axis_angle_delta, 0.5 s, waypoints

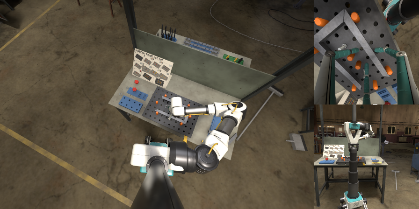R 373 -98 928, 0 0 -100, -13 99 0, 58, tips 0 -35 200, 30 18 200, -31 18 200. Base. Camera 30 -1 2042, 36 4 -93, 11 -99 0

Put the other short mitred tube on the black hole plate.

position: -0.4 -15.6 1.3; rotation: -0.01 0.01 -1.00 35.2; gripper: 5.7; thumb: 0.0 0.0 0.0; index: 0.0 0.0 0.0; middle: 0.1 0.0 0.0
base: 0.0 0.0 0.0
